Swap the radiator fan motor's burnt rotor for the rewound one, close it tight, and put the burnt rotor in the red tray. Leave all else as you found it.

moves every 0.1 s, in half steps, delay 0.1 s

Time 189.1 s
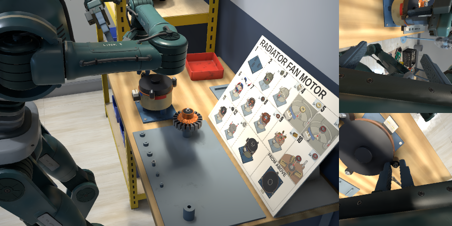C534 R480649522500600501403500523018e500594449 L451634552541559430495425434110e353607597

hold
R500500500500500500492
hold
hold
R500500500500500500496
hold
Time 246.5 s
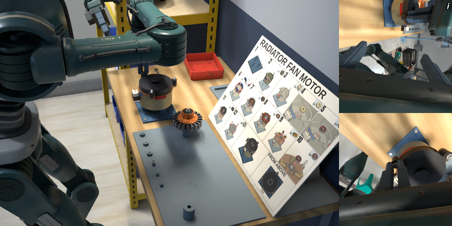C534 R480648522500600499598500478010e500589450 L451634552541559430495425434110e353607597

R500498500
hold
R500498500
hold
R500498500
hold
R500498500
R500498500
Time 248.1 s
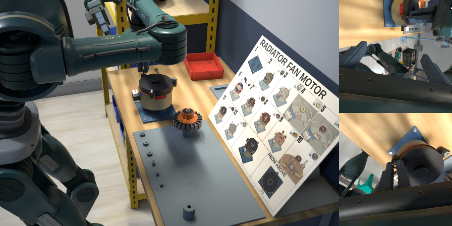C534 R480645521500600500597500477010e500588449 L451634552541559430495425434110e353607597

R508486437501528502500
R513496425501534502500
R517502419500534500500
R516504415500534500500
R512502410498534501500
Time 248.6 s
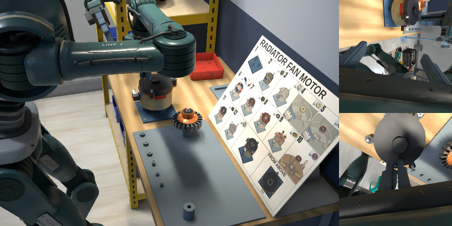C534 R484643503500600501587500451010e504587433 L451634552541559430495425434110e353607597

R509500410498534501500
R507502411498534501500
R510508411500534500500
R513514415499532498500
R514522416497528500500
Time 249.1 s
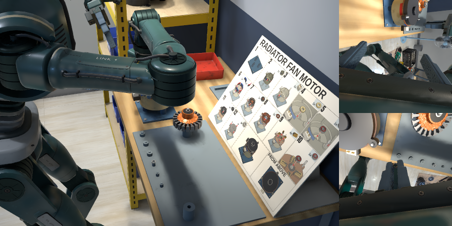C534 R487644479500600501568500426010e503587407 L451634552541559430495425434110e353607597

R515530418498524501500
R517534419498524501500
R515538418500524500500
R514538419500522500500e451506421
R512540417498522501500
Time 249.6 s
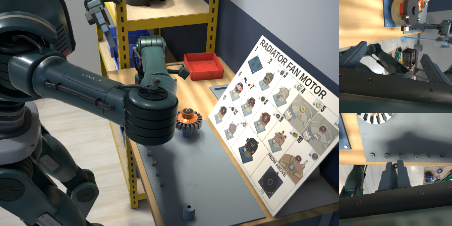C534 R491653457500600501549500413010e493591384 L451634552541559430495425434110e353607597

R512538420500524500500
R511538419500524500500
R508538431499518498500
R508538450499514498500
R504536471500508500500
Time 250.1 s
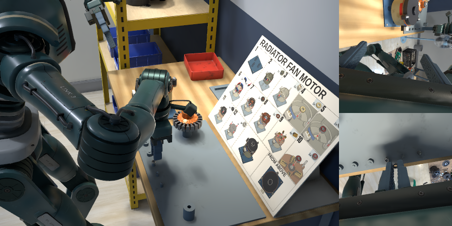C534 R493663436500600500531500405010e478593365 L451634552541559430495425434110e353607597

R500534484
R501526494
R502516499
hold
R498502501
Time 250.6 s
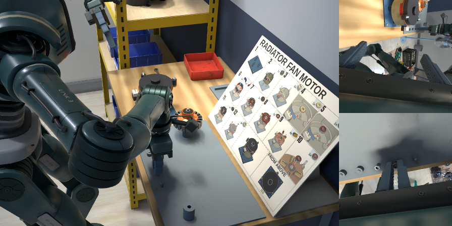C534 R494670433500600500529500404010e475595363 L451634552541559430495425434110e353607597

hold
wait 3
R500502500
R502502499
R502504499
hold
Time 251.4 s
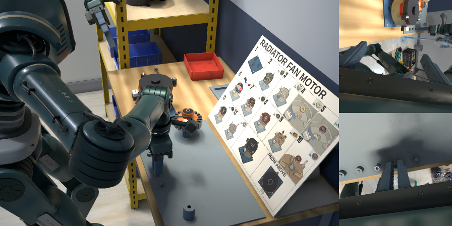C534 R494671433500600500529500404010e476595363 L451634552541559430495425434110e353607597

R499504498
hold
R502502499
hold
R500504500
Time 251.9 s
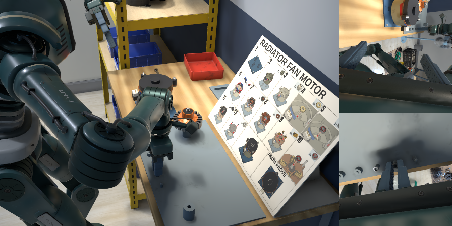C534 R494672433500600500528500404010e475595363 L451634552541559430495425434110e353607597

hold
R500504500
hold
R500504500
hold
R500500500
hold
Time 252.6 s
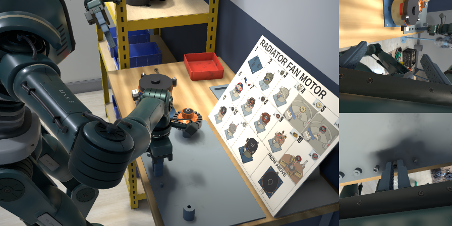C534 R494672433500600500529500404010e475596363 L451634552541559430495425434110e353607597

hold
hold
hold
hold
R500500500500500500509
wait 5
R500482500500502500500
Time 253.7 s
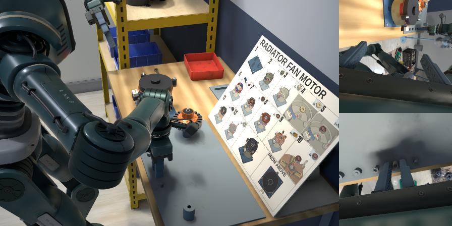C534 R494672433500600500529500404019e475596363 L451634552541559430495425434110e353607597

R501460502
R501442514
R501438533497500500500
R503444554
R505450569500500500500
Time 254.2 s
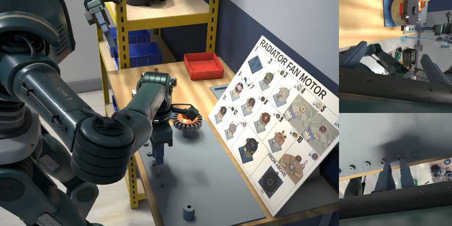C534 R494661436500600500528500404019e477593365 L451634552541559430495425434110e353607597

R504452574
R504452574
R506450573e551478569
R503450573
R504460574
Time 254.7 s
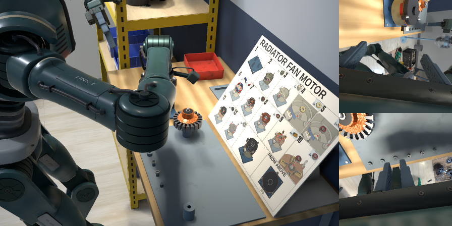C534 R495648456501600500528500404019e492590381 L451634552541559430495425434110e353607597

R505474579
R509488580
R513496582
R515500581
R513502579
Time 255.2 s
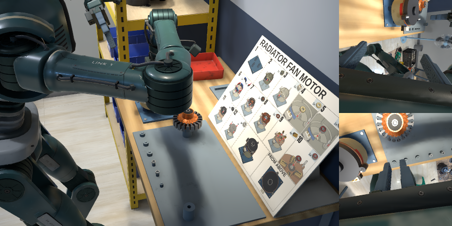C534 R497641477500600499527499404019e501587402 L451634552541559430495425434110e354607597

R518502581
R521502586
R523500585
R519498583
R516500573
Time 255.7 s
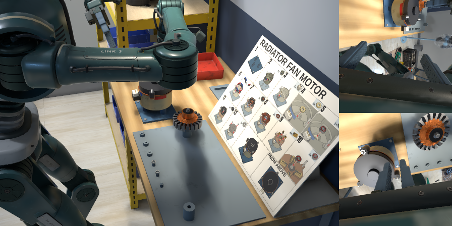C534 R502642499500600499528499404019e504588425 L451634552541559430495425434110e354607597

R513506560
R510512544
R506514529
R504514515
R501512504
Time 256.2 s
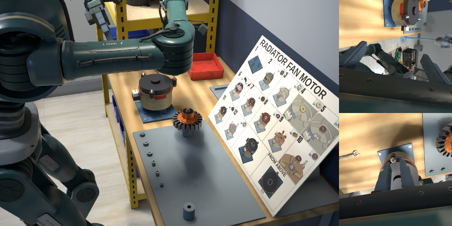C534 R505644514500600499528499404019e503589439 L451634552541559430495425434110e354607597

hold
hold
hold
R500502500
R500504500
R498506501
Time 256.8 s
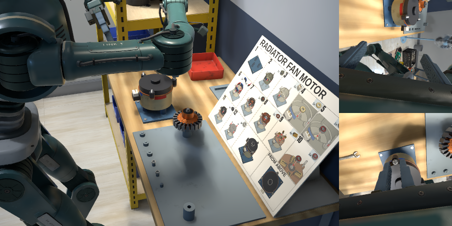C534 R505645515500600500528500404019e503589440 L451634552541559430495425434110e354607597

R498508501
R498510501
R500512500
R500512500
R500508500
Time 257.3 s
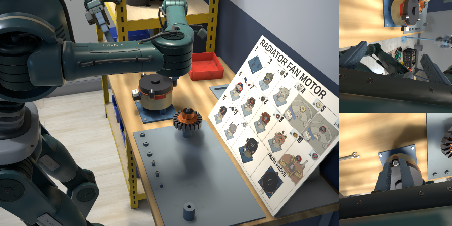C534 R505648515501600500528500404019e502591440 L451634552541559430495425434110e354607597

R500506500
R502504499
hold
R503500500
hold
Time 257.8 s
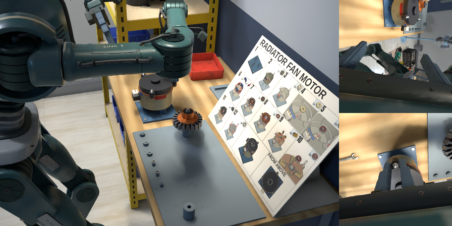C534 R505649515500600500528500404019e502591440 L451634552541559430495425434110e354607597

hold
R498500501500500500492
hold
R500500500500500500495
hold
